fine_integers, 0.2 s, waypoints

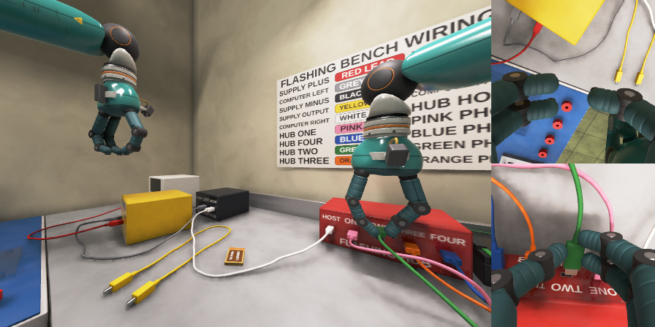R 525 31 80, -1 4 -100, -15 99 4, 9, tips 0 -13 145, 12 12 146, -12 14 147. L 296 475 203, 0 0 -100, 30 -95 0, 22, tips 0 20 130, 12 -19 130, -12 -19 130. Base. Head 36 0. Camera 171 53 185, 81 59 0, 59 -81 0
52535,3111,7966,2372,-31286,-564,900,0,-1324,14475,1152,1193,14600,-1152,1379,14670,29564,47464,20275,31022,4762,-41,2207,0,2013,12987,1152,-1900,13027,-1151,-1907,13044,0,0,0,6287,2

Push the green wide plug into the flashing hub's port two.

53037,3103,6066,2385,-31306,-558,0,0,-113,13939,1151,341,14283,-1151,271,14264,29579,47487,20225,31022,4764,-47,2238,0,2090,12955,1151,-1897,13023,-1152,-1965,13087,1,13,1,6269,2
